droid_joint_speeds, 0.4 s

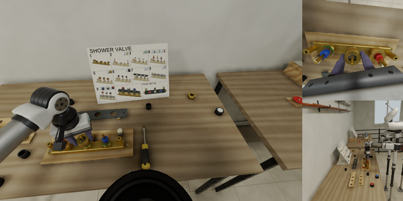R joints -107 96 82 132 81 92 138, 510 232 91, 0 0 -100, -30 95 0, 46. Torso joints 596. Base. Head -6 47. Camera 249 -8 567, 68 -7 -73, -10 -100 0

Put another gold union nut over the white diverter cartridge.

[0.00, -0.02, 0.05, 0.01, 0.05, -0.02, -0.01, 0.69, 0.000, 0.000, 0.000, 0.000, 0.00, 0.00]
